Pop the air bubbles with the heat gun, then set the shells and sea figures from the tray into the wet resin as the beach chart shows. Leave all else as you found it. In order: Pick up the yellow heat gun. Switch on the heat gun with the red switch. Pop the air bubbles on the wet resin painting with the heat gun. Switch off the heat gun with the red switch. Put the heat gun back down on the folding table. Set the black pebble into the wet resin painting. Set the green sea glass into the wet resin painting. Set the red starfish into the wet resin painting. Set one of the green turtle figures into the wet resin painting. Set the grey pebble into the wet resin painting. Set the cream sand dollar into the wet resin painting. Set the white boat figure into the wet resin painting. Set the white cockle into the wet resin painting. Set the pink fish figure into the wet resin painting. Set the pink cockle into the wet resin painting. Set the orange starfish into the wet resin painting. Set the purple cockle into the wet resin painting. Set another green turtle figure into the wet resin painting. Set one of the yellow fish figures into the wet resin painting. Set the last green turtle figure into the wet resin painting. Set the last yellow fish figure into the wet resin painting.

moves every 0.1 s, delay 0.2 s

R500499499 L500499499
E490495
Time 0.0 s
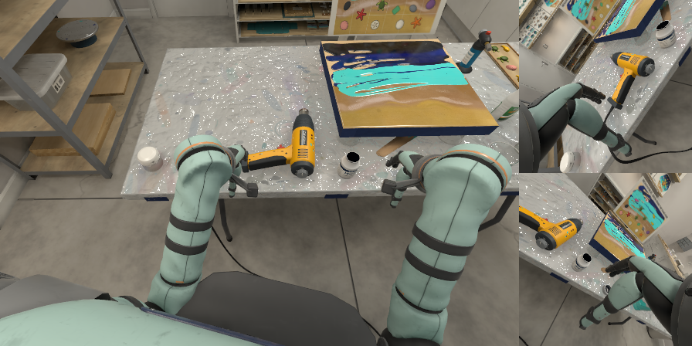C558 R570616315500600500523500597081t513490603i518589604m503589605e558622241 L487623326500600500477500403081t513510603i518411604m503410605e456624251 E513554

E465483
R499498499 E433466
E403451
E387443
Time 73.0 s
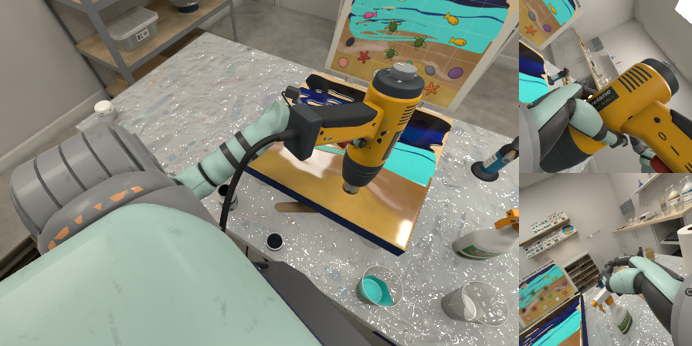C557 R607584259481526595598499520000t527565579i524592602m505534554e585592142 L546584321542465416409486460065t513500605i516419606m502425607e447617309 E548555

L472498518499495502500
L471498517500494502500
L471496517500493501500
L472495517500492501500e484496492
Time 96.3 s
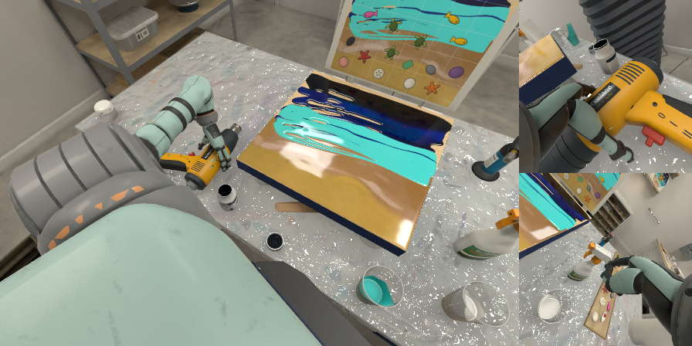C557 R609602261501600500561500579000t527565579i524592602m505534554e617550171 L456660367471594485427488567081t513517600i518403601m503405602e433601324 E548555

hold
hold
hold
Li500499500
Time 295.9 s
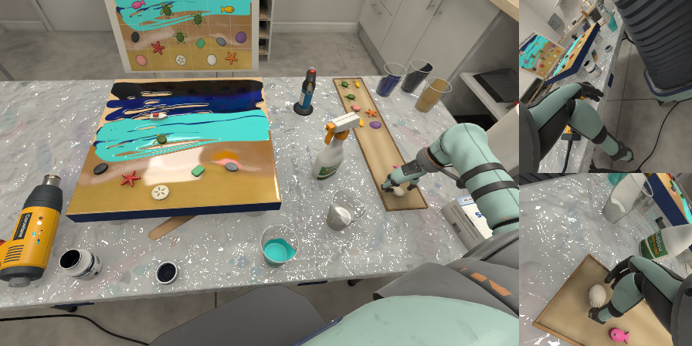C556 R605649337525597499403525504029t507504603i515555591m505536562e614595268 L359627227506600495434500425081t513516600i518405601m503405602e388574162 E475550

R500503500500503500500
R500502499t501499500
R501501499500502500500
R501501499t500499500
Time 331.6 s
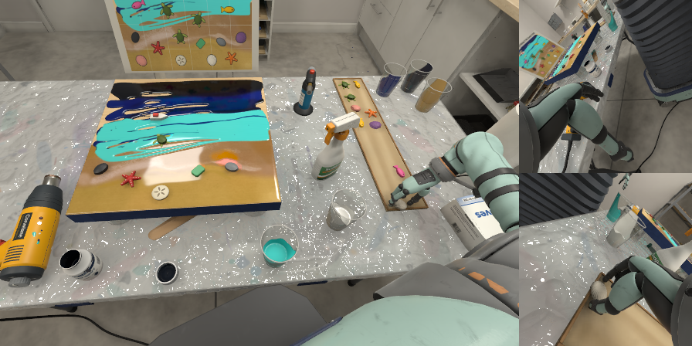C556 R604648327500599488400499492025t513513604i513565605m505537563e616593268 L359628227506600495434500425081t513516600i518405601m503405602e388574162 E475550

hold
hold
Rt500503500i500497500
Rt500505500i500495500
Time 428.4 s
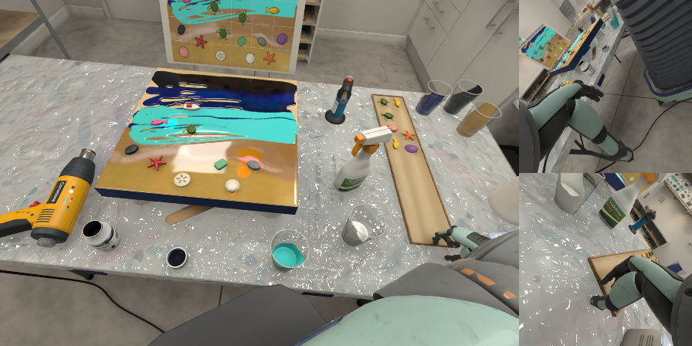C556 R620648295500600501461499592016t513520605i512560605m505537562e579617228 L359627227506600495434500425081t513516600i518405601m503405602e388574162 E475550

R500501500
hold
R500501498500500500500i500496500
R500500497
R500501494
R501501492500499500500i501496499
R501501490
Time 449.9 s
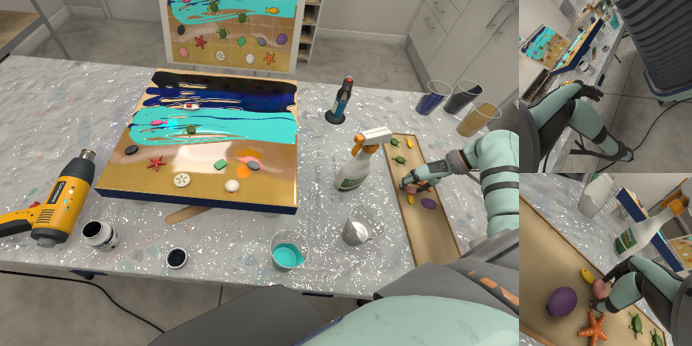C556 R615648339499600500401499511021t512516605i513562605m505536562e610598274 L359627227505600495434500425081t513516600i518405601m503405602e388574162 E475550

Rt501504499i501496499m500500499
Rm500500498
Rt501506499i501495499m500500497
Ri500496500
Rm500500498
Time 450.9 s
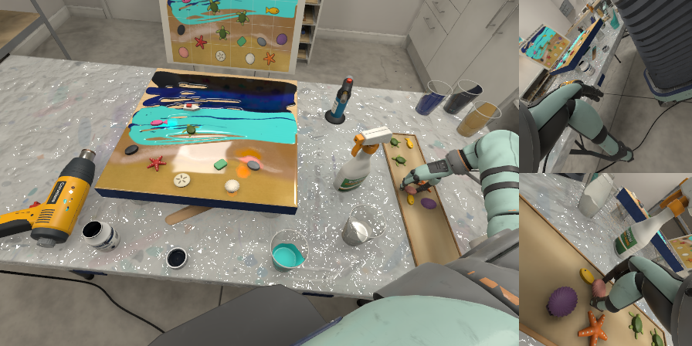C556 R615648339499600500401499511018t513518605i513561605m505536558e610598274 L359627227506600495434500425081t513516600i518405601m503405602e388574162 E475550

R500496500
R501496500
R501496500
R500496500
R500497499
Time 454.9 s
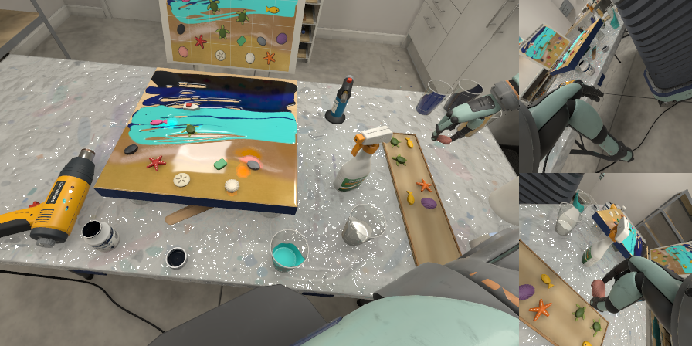C556 R618608352500600502400500505018t512517604i513561605m505536558e620573285 L359627227505600495434500425081t513516600i518405601m503405602e388573161 E475550

R488486510501499500500
R488486510
R488485510501499500500
R486485511
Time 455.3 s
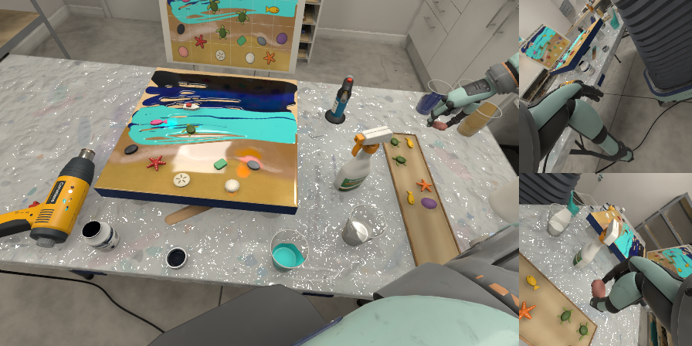C556 R613602357500600503400500503018t512517604i513561605m505536558e619570290 L359627227505600495434500425081t513516600i518405601m503405602e388573161 E475550

R485487511501499501500
R484487510
R484488509501499500500
R484489509501498500500
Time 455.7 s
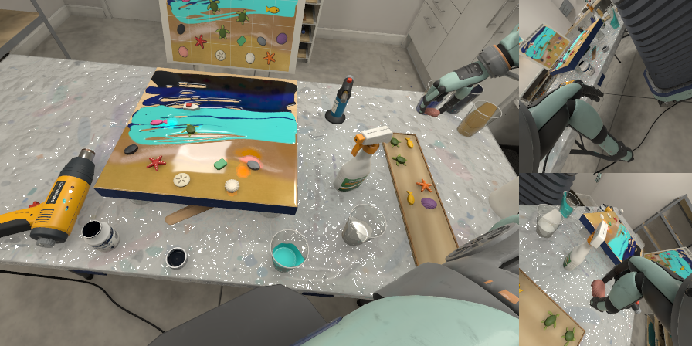C556 R607596362500600504400500502018t512517604i513561605m505536558e617567294 L359627227505600495434500425081t513516600i518405601m503405602e388573161 E475550

R484490509
R483492508501499500500e492501510
R482493507501499500500
R481493506
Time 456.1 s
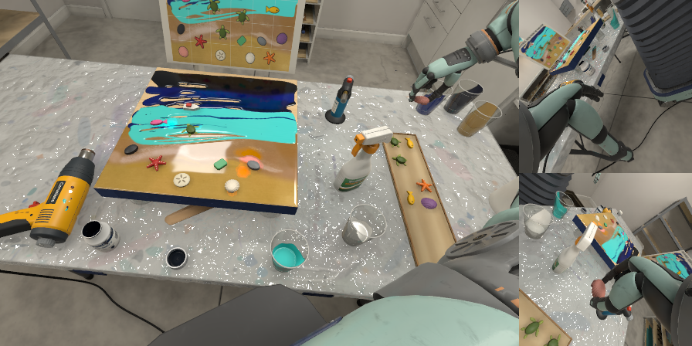C556 R599592367500600505400500500018t512517604i513561605m505536558e614565299 L359627227505600495434500425081t513516600i518405601m503405602e388573161 E475550

R480494506501499500500
R479495506501498501500
R478497506
R479497505500499500500
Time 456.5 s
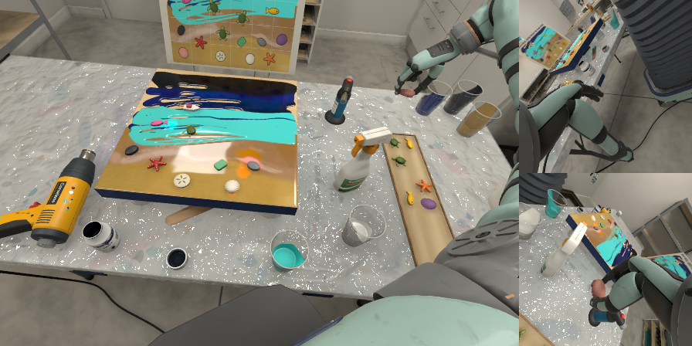C556 R591590371500600506400500498018t512517604i513561605m505536558e611566303 L359627227505600495434500425081t513516600i518405601m503405602e388574162 E475550

R480497504501499500500
R479498503
R479498502501499501500
R479498501
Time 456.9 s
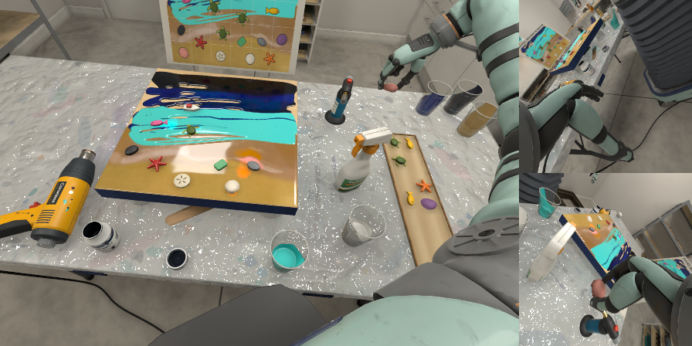C556 R580589374500600506400500496018t512517604i513561605m505536558e607567307 L359627227505600495434500425081t513516600i518405601m503405602e388574161 E475550

R479498500501498500500
R479498500e491507507
R479498499500499501500
R479498499500499501500
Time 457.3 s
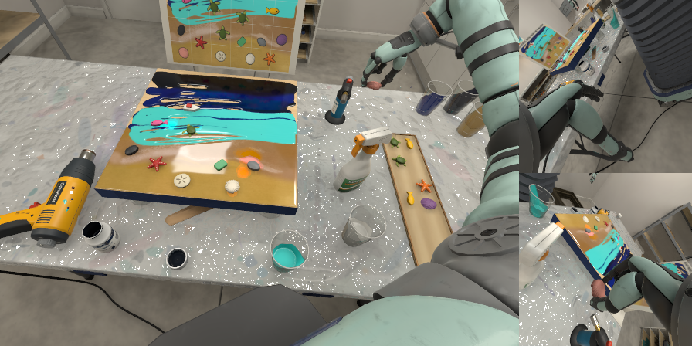C556 R570589375500600507400500494018t512517604i513560605m505536558e604569310 L359627227505600495434500425081t513516600i518405601m503405602e388574161 E475550

R479498498501499500500
R480499496501499500500
R480499495
R479499496500499501500
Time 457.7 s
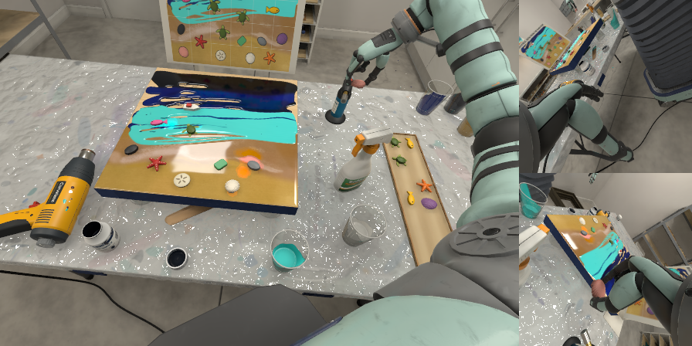C556 R561589374500600508400500492018t512517604i513560605m505536558e601571311 L359627227505600495434500425081t513516600i518405601m503405602e388573161 E475550

R479499496501498501500
R480500496
R481500496
R483499496500499501500
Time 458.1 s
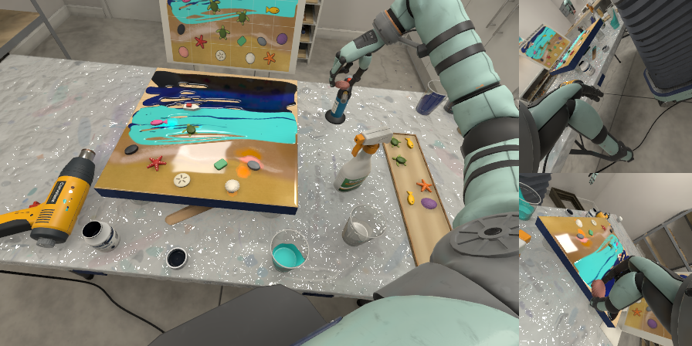C556 R552589373499600508400500490018t512517604i513560605m505536558e599572312 L359627227506600495434500425081t513516600i518405601m503405602e388573161 E475550

R487499497
R491499498
R494499498
hold
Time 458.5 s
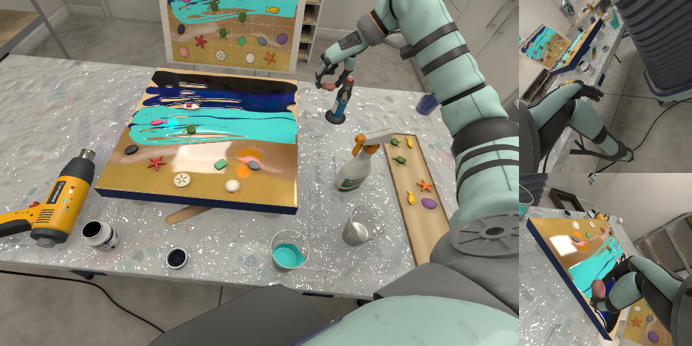C556 R545589372499600509401500489018t512517604i513560605m505536558e597573314 L359627227506600495434500425081t513516600i518405601m503405602e388573161 E475550

hold
R501499499
hold
R500499499500499500500
R499500499
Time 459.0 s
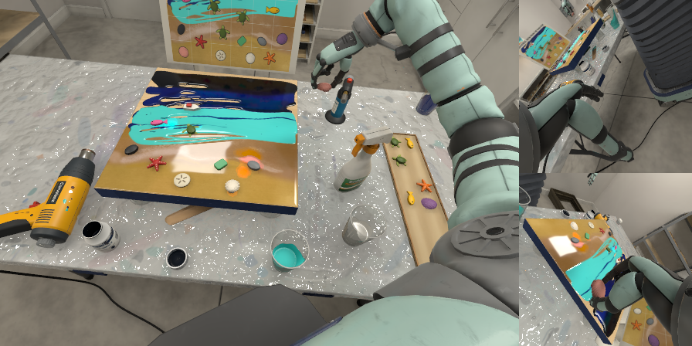C556 R543589372498600509401499489018t512517604i513560605m505536558e596574314 L359627227506600495434500425081t513516600i518405601m503405602e388573161 E475550

R497500499500499500500e495504502
R494500498
R491499497501499500500
R487499497
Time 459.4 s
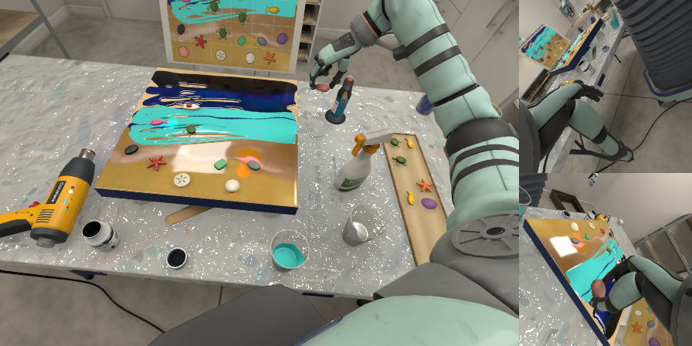C556 R542590371498600508401499488018t512517604i513560605m505536558e595574314 L359627227506600495434500425081t513516600i518405601m503405602e388573161 E475550

R485499497500499500500
R484499497
R483500496500499500500
R482500495501499500500
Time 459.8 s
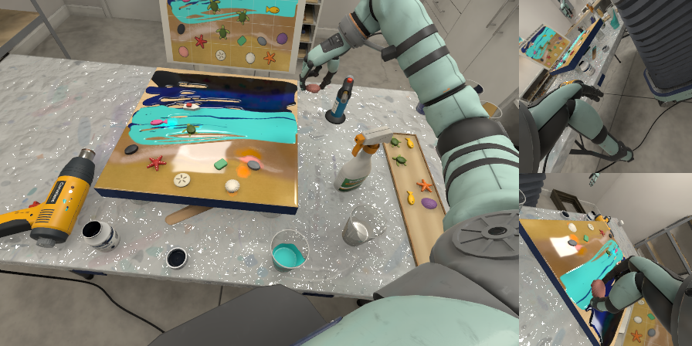C556 R535590371499600509401500486018t512517604i513560605m505536558e592575316 L359627227506600495434500425081t513516600i518405601m503405602e388573161 E475550

R483500495501499500500
R483500495t502505499i500496499
R483500495500499501500
R484500495e488506503
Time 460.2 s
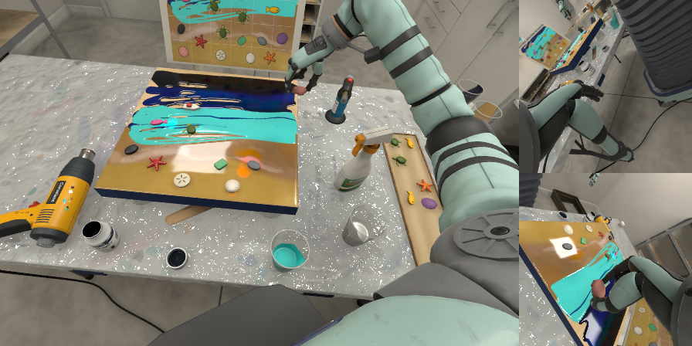C556 R527591369499600510401500485018t512517604i513560605m505536558e589576318 L359627227506600495434500425081t513516600i518405601m503405602e388573161 E475550

R484499494501499501500
R484500493t499504500
R484501492500499500500
R484501492500499500500
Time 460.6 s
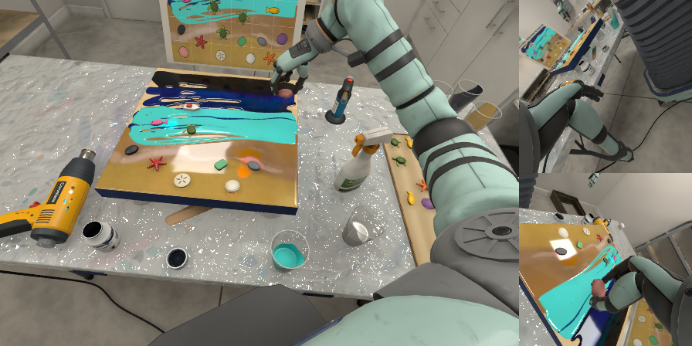C556 R519591367498599510401500484018t514518604i513561605m505536558e584579319 L359627227506600495434500425081t513516600i518405601m503405602e388574161 E475550

R484501491501499501500
R485502491
R485502491500499500500
R485501491500498500500
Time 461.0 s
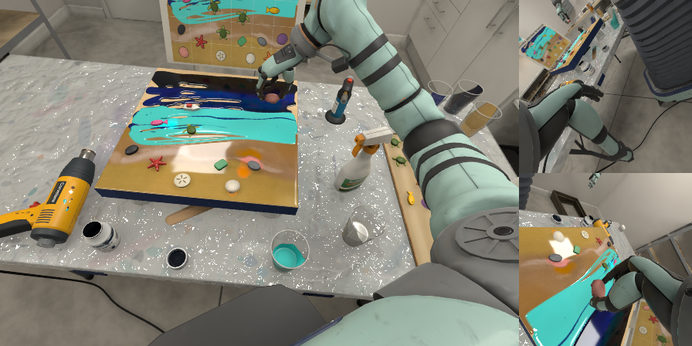C556 R512592363498599511402500482018t513518605i513561605m505536558e581580320 L359627227506600495434500425081t513516600i518405601m503405602e388574161 E475550

R485501490
R485501491e489507501
R485501492501499501500
R485502492
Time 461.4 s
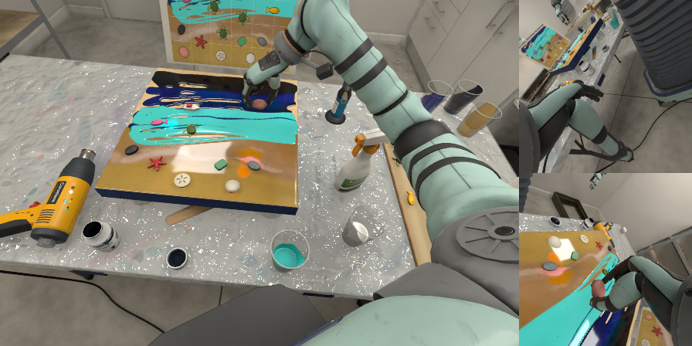C556 R504594359498599511402500481018t513518605i513561605m505536558e576582321 L359627227506600495434500425081t513516600i518405601m503405602e388573161 E475550

R485502491500499500500
R485501491500499500500
R485501492
R485502492501499501500
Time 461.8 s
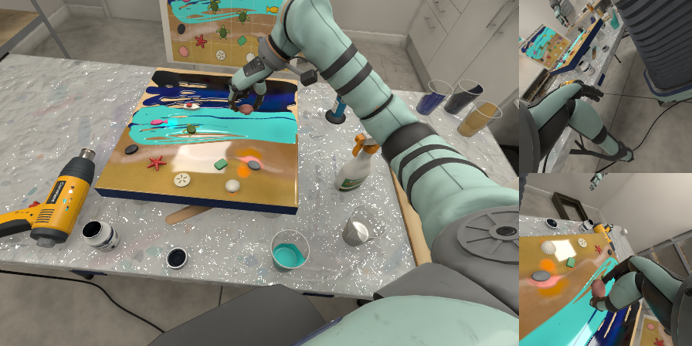C556 R496595356498599512402500479018t513518605i513561605m505536558e572584321 L359627227506600495434500425081t513516600i518405601m503405602e388573161 E475550

R486502491
R486502490500499500500
R486502490500499500500e486505499
R485502491
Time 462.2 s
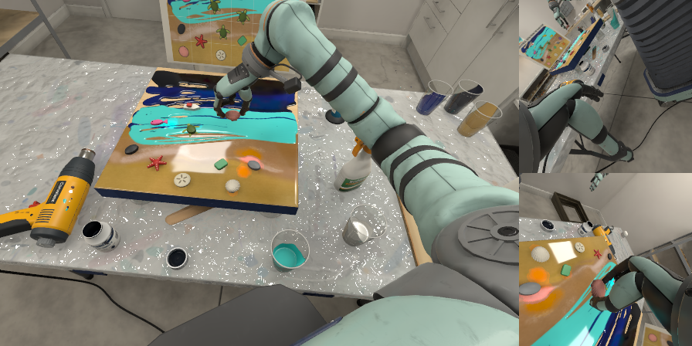C556 R489596352497599512403500478018t513518605i513561605m505536558e568585322 L359627227506600495434500425081t513516600i518405601m503405602e388573161 E475550

R486501492501499501500
R486501492
R485501492500499500500
R486502492500498500500
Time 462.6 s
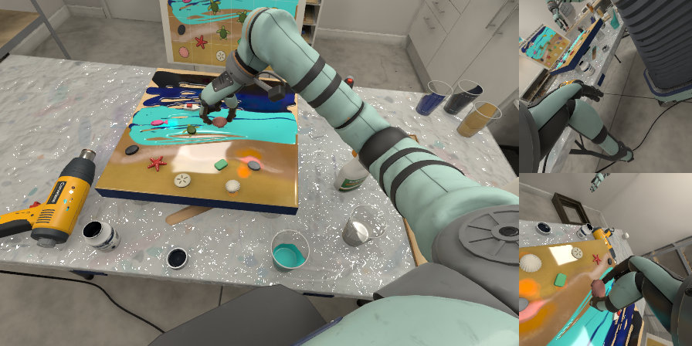C556 R483598349497599513403500476018t513518605i513561605m505536558e563587321 L359627227506600495434500425081t513516600i518405601m503405602e388574161 E475550

R486502492
R485502492501499501500
R484502493
R484502493
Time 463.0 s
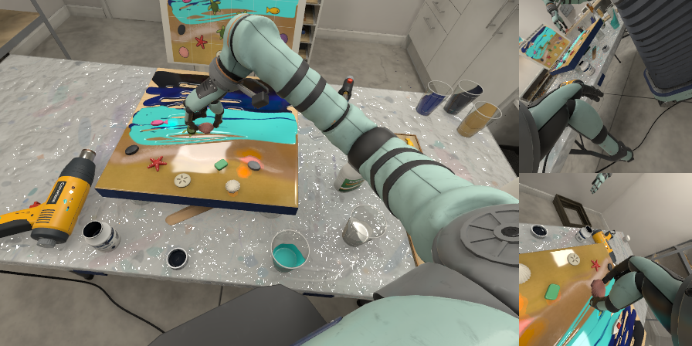C556 R475599345496599514403500474018t513518605i513561605m505536558e557588321 L359627227506600495434500425081t513516600i518405601m503405602e388574161 E475550

R485502493500499500500e484504498
R485502493
R485503493501499501500
R485503493501499501500
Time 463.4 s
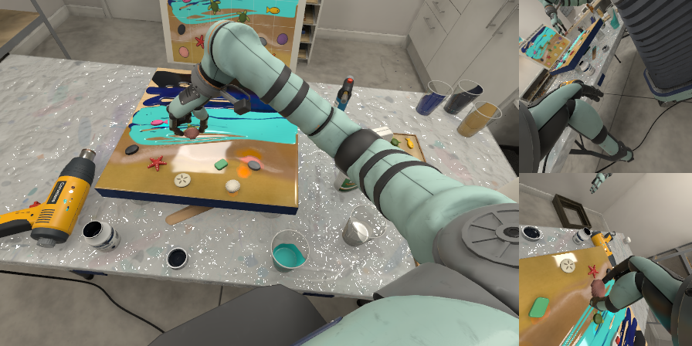C556 R468601343496599514404500473018t513518605i513561605m505536558e552589321 L359627227506600495434500425081t513516600i518405601m503405602e388573161 E475550

R485503493
R485504493501499500500
R485505493501498500500
R485504493
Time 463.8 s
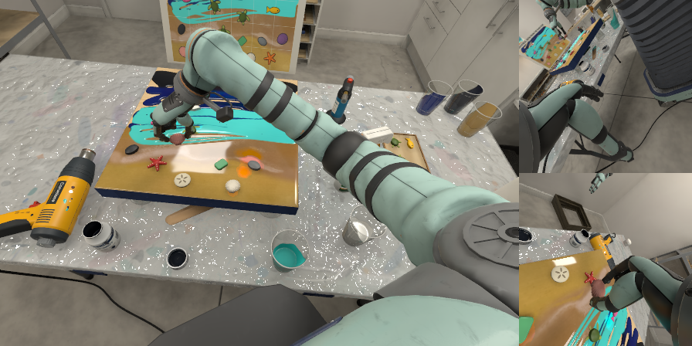C556 R460603340496599515404500472018t513518605i513561605m505536557e545590320 L360627227506600495434500425081t513516600i518405601m503405602e388573161 E475550

R485504494
R485504494500499501500
R486504494
R486504494501499501500
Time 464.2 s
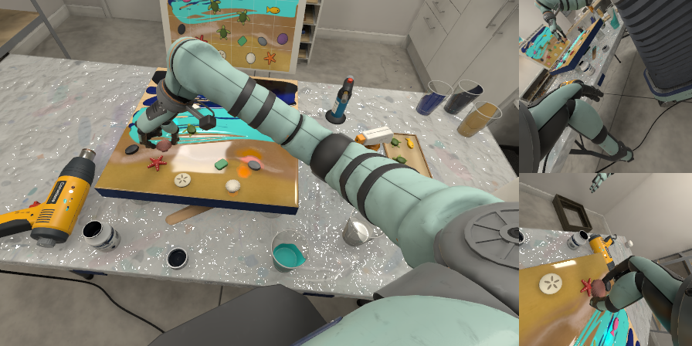C556 R452606337495599515405500470018t513518605i513561605m505536558e539590318 L360627227506600495434500425081t513516600i518405601m503405602e389573161 E475550

R485504494e484502493
R485504494501499500500
R485503494
R485504493
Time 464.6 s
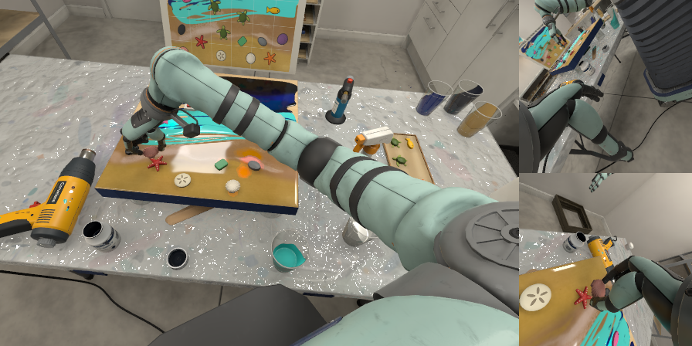C556 R445609335495599515405500469018t513518605i513561605m505536557e532591316 L360627227506600495434500425081t513516600i518405601m503405602e389574161 E475550

R485505494500499501500
R485505494e488496499
R485505494501499501500e491492502
R486505494e491490503
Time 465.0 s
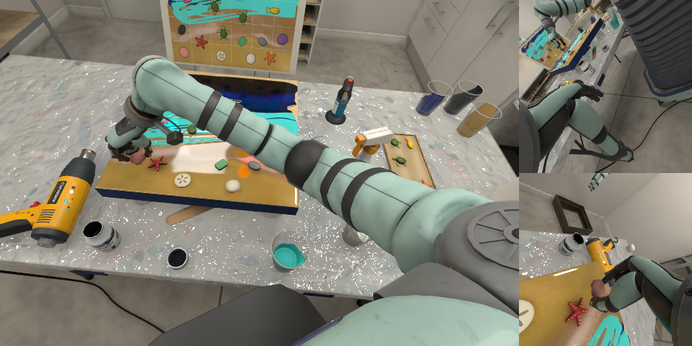C556 R439611333495599515405500467018t513518605i513561605m505536557e528590315 L360627227506600495434500425081t513516600i518405601m503405602e389574161 E475550

R486505494501499500500e490489503
R486507494e490489502
R487506495500499501500e491491501
R491506496
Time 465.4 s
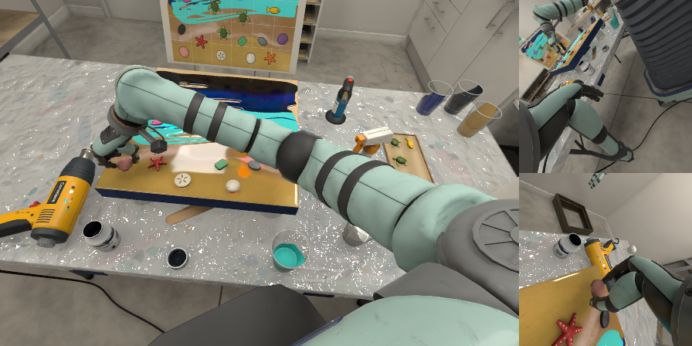C556 R432614331495598517406501466018t513518605i513561605m505536557e524586316 L360627227506600495434500425081t513516600i518405601m503405602e389573161 E475550

R496507497
R498506498
R500504498
R501501499
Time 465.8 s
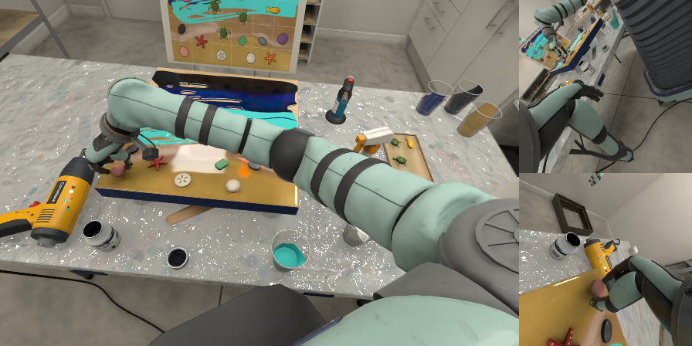C556 R427618329494598516406500465018t513518605i513561605m505536557e521585315 L360627227506600495434500425081t513516600i518405601m503405602e389573161 E475550

hold
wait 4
R502498500t499505499
hold
hold
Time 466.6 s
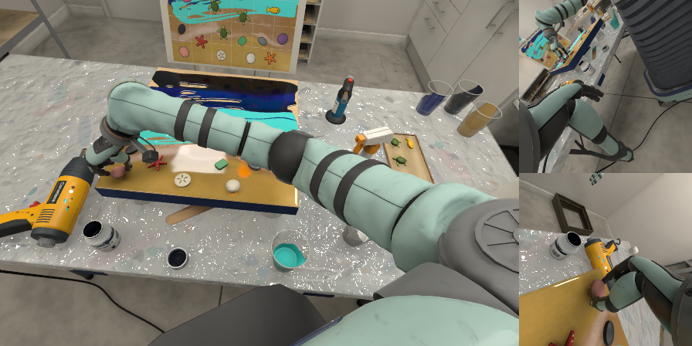C556 R427619329494598516406500465018t513518605i513561605m505536557e521585315 L360627227506600495434500425081t513516600i518405601m503405602e389573161 E475550

hold
hold
R501500499
R501502499
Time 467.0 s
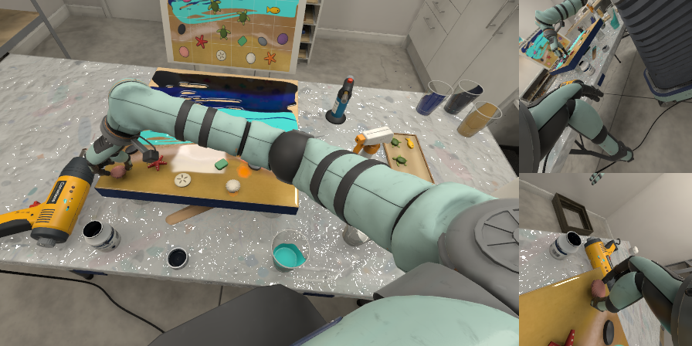C556 R427619329494598516406500466018t512518605i513561605m505536557e521585315 L360627227506600495434500425081t513516600i518405601m503405602e389573161 E475550

R501502499
R501501500
R501501500
R501501499
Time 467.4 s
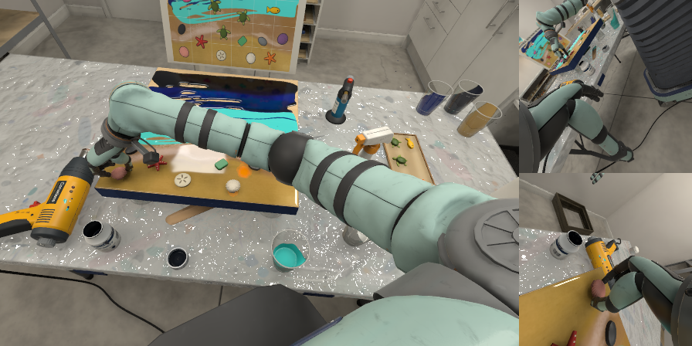C556 R427620329494598516406500466018t512518605i513561605m505536557e521585314 L360627227506600495434500425081t513516600i518405601m503405602e389573161 E475550

R501501499
R502500499
hold
hold
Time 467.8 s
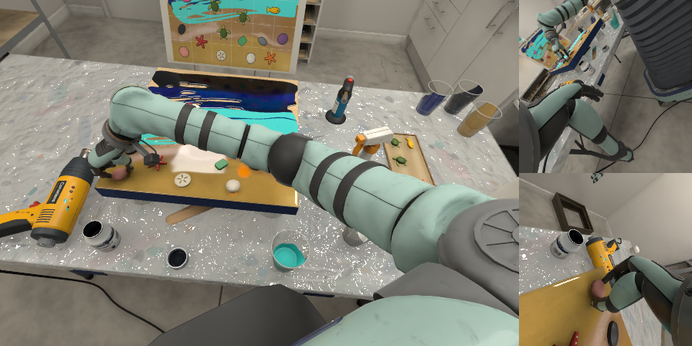C556 R427621329494598516406500466018t512518605i513561605m505536557e521586314 L360627227506600495434500425081t513516600i518405601m503405602e389573161 E475550

hold
Rt501502500i500498500
Rt500499500i500499500
Ri500501500
Rt500498500i500502500
Rt500498500i500503500
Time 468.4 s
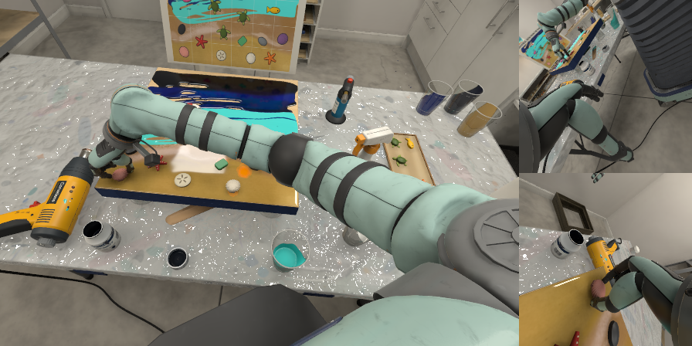C556 R427621329494598516406500466019t512517605i513561605m505536557e521586314 L360627227506600495434500425081t513516600i518405601m503405602e389573161 E475550

Rt500497500i500503500
Rt500495500i500504500m500500502
Rt501496500m500500503
Rm500500504
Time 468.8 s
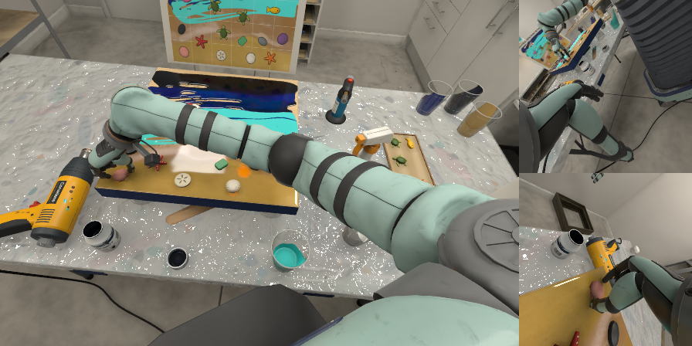C556 R427621329494598516406500466022t512515605i513564605m505536557e521586314 L360627227506600495434500425081t513516600i518405601m503405602e389573161 E475550

Ri500501500
Ri500501500
hold
Rm500500501
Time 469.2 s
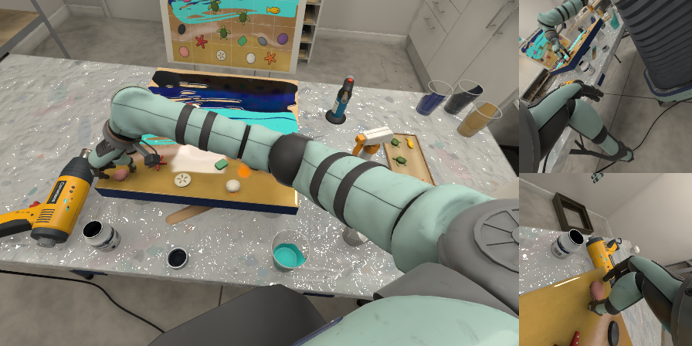C556 R427621329494598516406500466028t512511605i513567605m505536562e521586314 L360627227506600495434500425081t513516600i518405601m503405602e389573161 E475550

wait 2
R503492500t500505500i500495500
R506485500i500496500m500500499
R514480502500503500500t500502500i500498500m500501500
R523477505499507500500t500502500i500498500
R533475509499511500500t500504499i500496499m500500499
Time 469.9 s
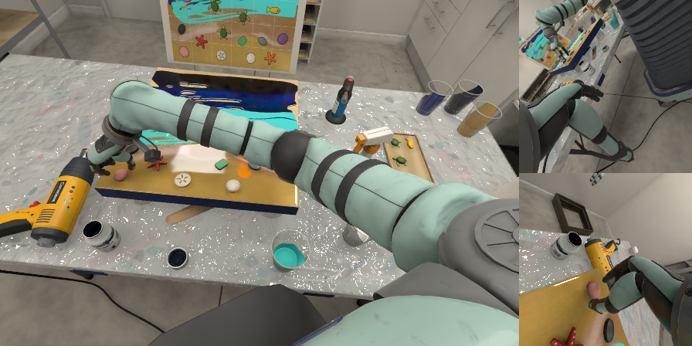C556 R429617329494598516406500466023t513515605i513564605m505536562e522585315 L360627227506600495434500425081t513516600i518405601m503405602e389573161 E475550

R541475511498515500500t500502500i500498500m500499500
R545477511498517500500t500499500i500500501m500500501
R545478510498517499500t500499500i500501500m500500501
R545480510497517499500t500499500
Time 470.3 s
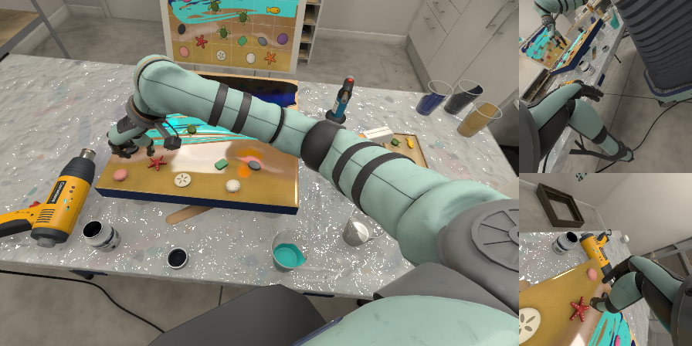C556 R444607333496599516401499485019t513517604i513562605m505536562e535584321 L360627227506600495434500425081t513516600i518405601m503405602e389573161 E475550

R545482512497517500500
R546484513498516500500
R546485513498514499500
R546486514498513499500
